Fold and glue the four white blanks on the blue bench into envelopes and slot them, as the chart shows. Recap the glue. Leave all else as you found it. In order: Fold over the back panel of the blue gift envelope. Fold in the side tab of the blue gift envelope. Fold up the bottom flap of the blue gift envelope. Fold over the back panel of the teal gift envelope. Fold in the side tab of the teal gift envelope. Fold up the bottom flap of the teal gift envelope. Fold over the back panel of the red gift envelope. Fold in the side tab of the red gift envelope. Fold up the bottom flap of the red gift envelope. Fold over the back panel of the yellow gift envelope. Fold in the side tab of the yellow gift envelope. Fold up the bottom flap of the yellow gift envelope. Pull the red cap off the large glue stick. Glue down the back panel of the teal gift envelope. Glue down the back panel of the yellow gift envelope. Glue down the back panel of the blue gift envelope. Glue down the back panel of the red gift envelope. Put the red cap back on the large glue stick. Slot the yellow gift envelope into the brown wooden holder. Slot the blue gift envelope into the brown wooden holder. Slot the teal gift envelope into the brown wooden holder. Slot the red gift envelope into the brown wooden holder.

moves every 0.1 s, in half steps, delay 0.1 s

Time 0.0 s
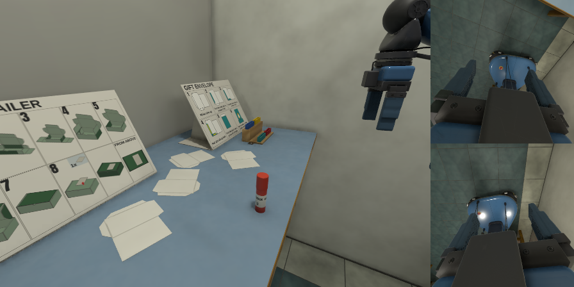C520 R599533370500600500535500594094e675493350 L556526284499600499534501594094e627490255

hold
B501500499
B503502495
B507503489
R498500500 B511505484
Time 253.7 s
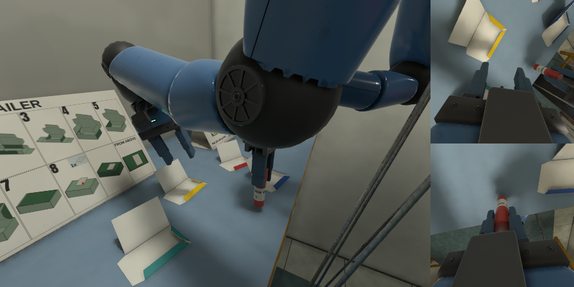C520 R525558349495600492558510581026e609508362 L480550359543588520590458495051e512504292

R477488504455500532500 L514488492509468451500
R477488506455500534500 L511488494510468449500
R476486508455500534500 L509486494510468449500
R472486509455500532500 L507486493512470449500
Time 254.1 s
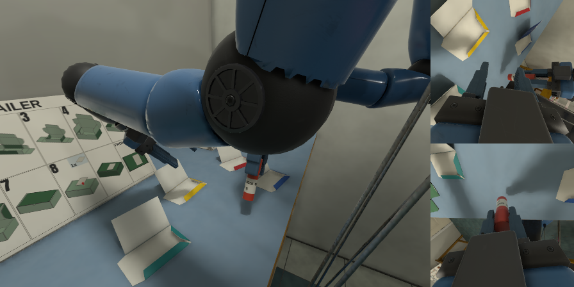C520 R521555350475590463552544573026e615506358 L482547358563569536571430510051e510504290

R467482514456500530500 L507486495514470450500
R461476521453500532500 L505484495515468452500
R456474528453500532500 L503484494519466455500
R451472535455502532500 L503484494522464457500
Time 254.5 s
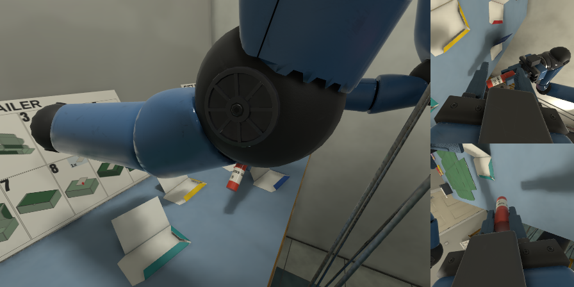C520 R514552353456563436537578551026e611507353 L484544356572538558537408515051e510505286

R445470541455502532500 L501484494524464460500
R440466546455500532500 L499484494525466464500
R437462553455500532500 L499490496517478477500
R441464556458500531500
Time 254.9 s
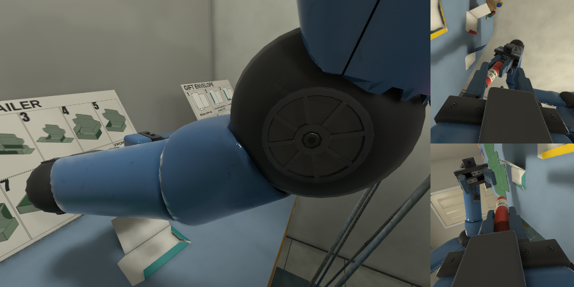C520 R500544363443520420512598516026e591508365 L484540355559502581502400501051e517507280

R465478536474500518500
R488492512
R500500498500502500500
hold
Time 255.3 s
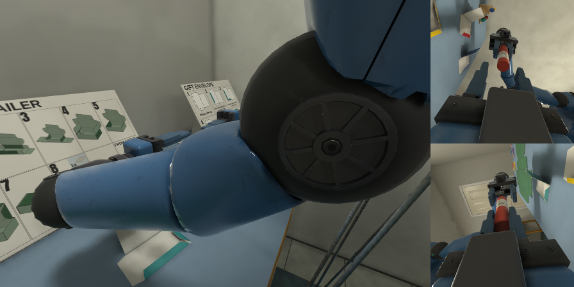C520 R493540370442501418501600500026e584507371 L483540355558501582500400500051e517507280

hold
hold
hold
L500500502
